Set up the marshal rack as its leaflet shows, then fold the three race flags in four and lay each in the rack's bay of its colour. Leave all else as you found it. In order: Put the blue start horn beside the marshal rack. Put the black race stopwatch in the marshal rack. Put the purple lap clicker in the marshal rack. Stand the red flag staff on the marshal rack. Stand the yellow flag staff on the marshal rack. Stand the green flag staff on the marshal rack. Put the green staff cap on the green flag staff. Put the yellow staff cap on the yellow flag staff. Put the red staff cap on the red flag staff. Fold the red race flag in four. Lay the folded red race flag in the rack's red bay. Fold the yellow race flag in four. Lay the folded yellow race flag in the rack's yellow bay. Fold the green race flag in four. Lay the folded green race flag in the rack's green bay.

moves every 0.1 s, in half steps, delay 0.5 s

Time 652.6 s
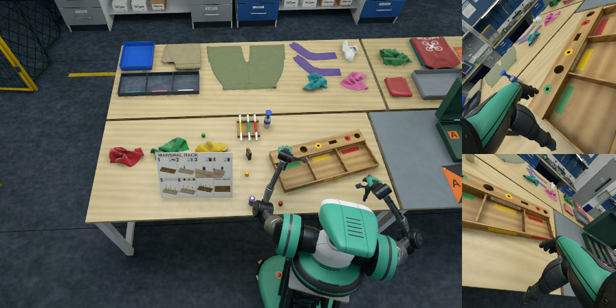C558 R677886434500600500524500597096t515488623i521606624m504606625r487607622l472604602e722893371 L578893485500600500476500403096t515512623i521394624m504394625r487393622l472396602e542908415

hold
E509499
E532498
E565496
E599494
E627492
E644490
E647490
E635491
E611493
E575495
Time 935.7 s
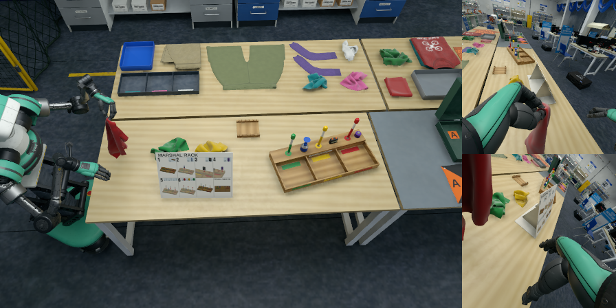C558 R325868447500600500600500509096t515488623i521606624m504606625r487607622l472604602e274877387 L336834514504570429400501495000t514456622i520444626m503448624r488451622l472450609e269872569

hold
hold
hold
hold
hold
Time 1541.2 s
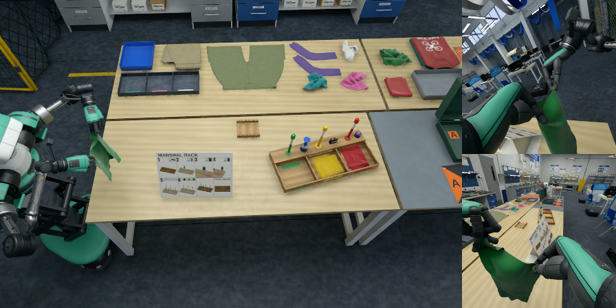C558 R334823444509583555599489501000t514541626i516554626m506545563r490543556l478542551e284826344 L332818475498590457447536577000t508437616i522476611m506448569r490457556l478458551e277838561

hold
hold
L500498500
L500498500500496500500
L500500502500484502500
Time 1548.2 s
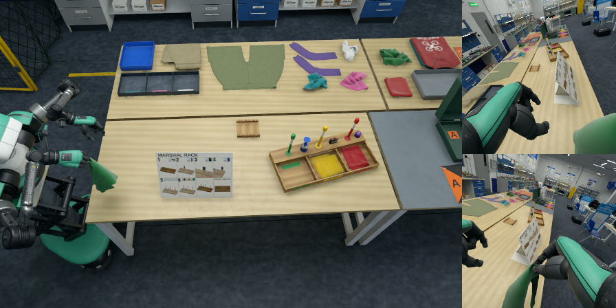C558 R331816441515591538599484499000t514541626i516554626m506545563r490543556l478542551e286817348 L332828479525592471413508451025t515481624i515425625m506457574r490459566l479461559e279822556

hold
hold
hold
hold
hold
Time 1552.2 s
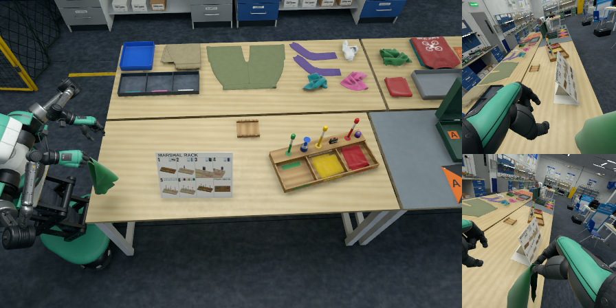C558 R331816441515591538599484499000t514541626i516554626m506545563r490543556l478542551e286817348 L332828479525592471413508451025t515481624i515425625m506457574r490459566l479461559e279822556

hold
hold
hold
hold
hold
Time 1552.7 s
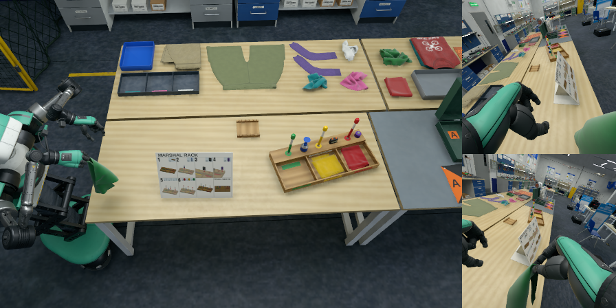C558 R331816441515591538599484499000t514541626i516554626m506545563r490543556l478542551e286817348 L332828479525592471413508451025t515481624i515425625m506457574r490459566l479461559e279822556

hold
hold
hold
hold
hold
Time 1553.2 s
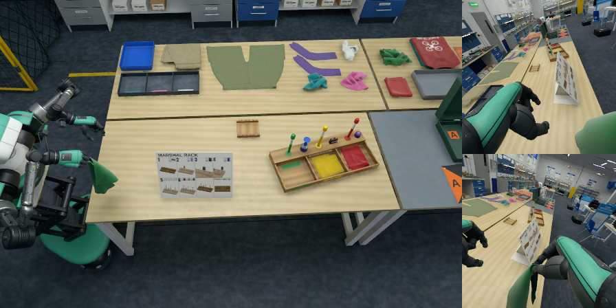C558 R331816441515591538599484499000t514541626i516554626m506545563r490543556l478542551e286817348 L332828479525592471413508451025t515481624i515425625m506457574r490459566l479461559e279822556

hold
hold
hold
hold
hold
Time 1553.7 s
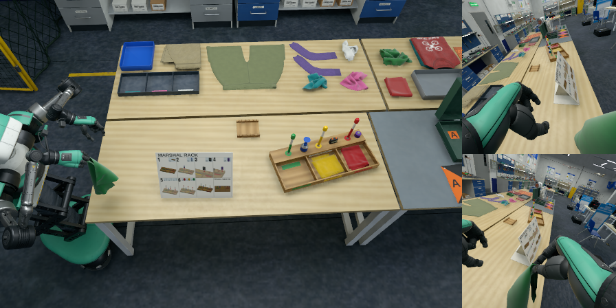C558 R331816441515591538599484499000t514541626i516554626m506545563r490543556l478542551e286817348 L332828479525592471413508451025t515481624i515425625m506457574r490459566l479461559e279822556

hold
hold
hold
hold
R498498500500488498500 L502506500496508502500
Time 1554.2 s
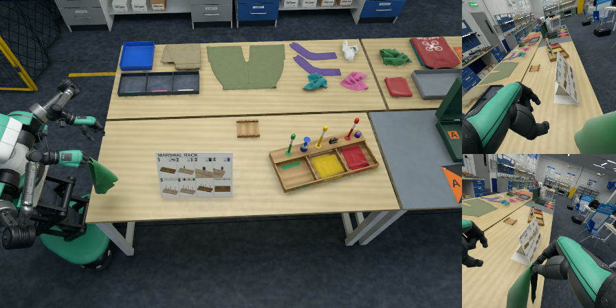C558 R331816441515591538599484499000t514541626i516554626m506545563r490543556l478542551e286817348 L332828479525592471413508451025t515481624i515425625m506457574r490459566l479461559e279822556

R498498500500476496500 L506512502492518502500
R498498500500470494500 L508516504490522504500
R498498502500470494500 L508516502490522504500
R498498502500468494500 L508518502490522504500
R498498500500468496500 L508518502492522502500t500501500
R498498500500470496500 L508518502490522504500t501496500i501504500m500500499r500500499
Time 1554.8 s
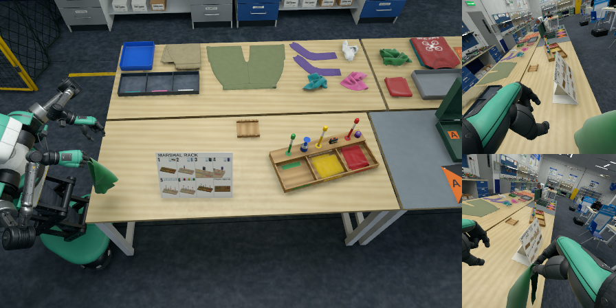C558 R331816441514591539598483504000t514541626i516554626m506545563r490543556l478542551e286818348 L332829479523592468412507454025t515481624i515425625m506457574r490459566l479461559e279823557

R496498502500470496500 L510516502490522504500t500499500i500501500m500499500r500501500
R496498502500470494500e494510492 L510516504490522504500t500496500i500504500m500500499
R498500502500468494500 L510516502490522502500t500501500i500498500m500500501
R498498502500468494500 L508516502490522502500
R496498502500468496500 L508516502490522504500t500502500i500498500
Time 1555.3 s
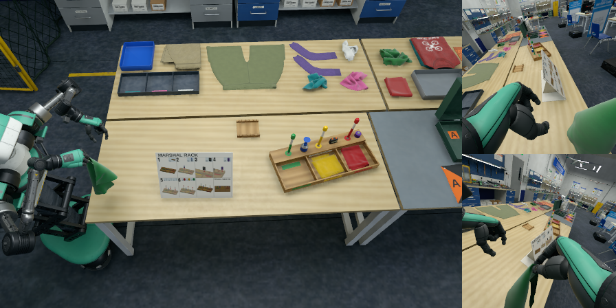C558 R330816441507591541593479530000t514541626i516554626m506545563r490543556l478542551e284823344 L334833479514590458404501471025t515481624i515425625m506457574r490459566l479461559e274829563

R496498502500470496500 L508516502490522504500
R496498502500470496500 L510516500490522504500
R498498502500470496500 L510516500490522502500
R498498502500470494500 L510516502490522504500
R498500502500468494500 L508516502490522504500
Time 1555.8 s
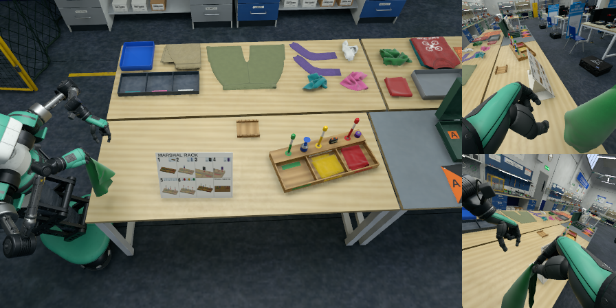C558 R329816442500591542580475554000t514541626i516554626m506545563r490543556l478542551e284827343 L336837480502586448400497491023t515479624i515426625m506457575r490460566l479461559e270835566

R498498502500468496500 L510516502490522504500
R498498502500470496500 L510518500492522502500
R496498504498470496500 L510518500492522502500
R496498502498470496500 L508518500490522504500e506510496
R494498504500468496500e515502519 L510516500490522504500
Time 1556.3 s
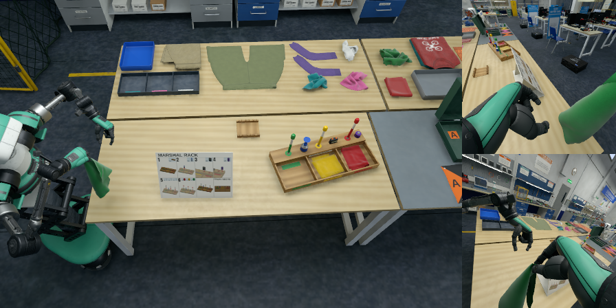C558 R328815442494591541562472573000t515541626i516554626m506545563r490543556l478542551e286830345 L338841480488581442401493511024t515480624i515426625m506457575r490460566l479461559e268839568

R496498502500468494500 L510516500490522504500
R496496502500468494500 L510514500490522504500
R496500502500470496500 L508518502490522504500
R498498504500470496500 L508518502490522504500t500499500
R498498504498470496500 L508518500492522504500t500499500
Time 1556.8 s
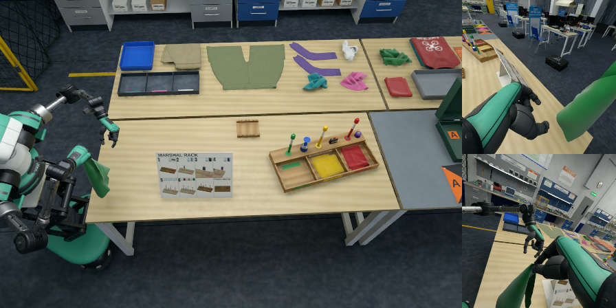C558 R327815443486592537539470587000t515541626i516554626m506545563r490543556l478542551e290833349 L339846480475575439405493531024t515480624i515426625m506457575r490460566l479461559e269843567

R498498504498470496500 L510518498492522504500t500499500
R496498504500468496500 L510516498490522502500t500501500
R494498502500468494500 L508518498490522502500t500501500
R494498502500470494500 L508518498490522504500
R496498504498470494500 L508516498492522504500
